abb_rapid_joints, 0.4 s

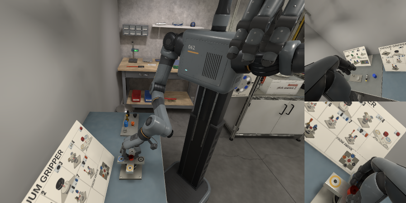R joints 10 12 -52 91 -23 -90 95, 484 -73 96, 2 -1 -100, 76 -65 2, 21, tips 17 26 124, 25 63 124, 6 65 125, -14 43 56. L joints 62 102 -17 111 -80 93 -146, 435 258 659, 0 0 -100, -100 0 0, 96, tips 17 13 122, 29 -106 123, 6 -107 125, -18 -107 121. Torso joints 891. Base. Camera 743 333 700, -59 -62 -51, -74 67 4
T_ROB_R: MoveAbsJ [10.3,12.3,-52.1,91.0,-22.8,-90.1,95.1], vmax, fine, tool0;
T_ROB_R: g_MoveTo 21.4;
T_ROB_R: Set_thumb [17.4,26.3,123.6];
T_ROB_R: Set_index [25.0,63.4,124.5];
T_ROB_R: Set_middle [5.6,65.0,124.8];
T_ROB_R: Set_ring [-13.6,43.2,56.5];
T_ROB_L: MoveAbsJ [61.9,101.5,-16.8,110.7,-79.8,92.9,-145.8], vmax, fine, tool0;
T_ROB_L: g_MoveTo 96.0;
T_ROB_L: Set_thumb [16.9,12.7,122.0];
T_ROB_L: Set_index [29.1,-106.0,123.5];
T_ROB_L: Set_middle [5.6,-106.9,124.6];
T_ROB_L: Set_ring [-18.0,-107.0,121.0];
Set_torso [891.2];
Set_base [0.0,0.0,0.0];

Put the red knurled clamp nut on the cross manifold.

T_ROB_R: MoveAbsJ [13.4,35.7,-58.2,104.9,-1.9,-58.7,60.3], vmax, fine, tool0;
T_ROB_R: g_MoveTo 34.3;
T_ROB_R: Set_thumb [17.0,21.3,123.4];
T_ROB_R: Set_index [25.6,70.8,124.8];
T_ROB_R: Set_middle [5.6,71.6,124.8];
T_ROB_R: Set_ring [-13.5,41.3,63.5];
T_ROB_L: MoveAbsJ [61.5,101.8,-16.8,110.6,-79.7,92.6,-146.0], vmax, fine, tool0;
